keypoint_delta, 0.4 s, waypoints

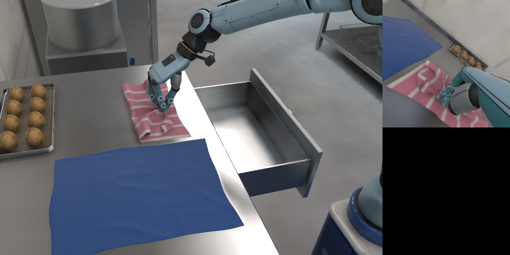R -63 633 897, -2 100 -1, -94 -2 -34, 0, tips 18 54 146, 26 61 150, 6 61 149, -15 58 144, -33 60 130. Camera 1509, 2 63 78, 100 -3 0

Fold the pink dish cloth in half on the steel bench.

R500504499500500501500500501t505533482i498478490m499489494r500500500l500500500
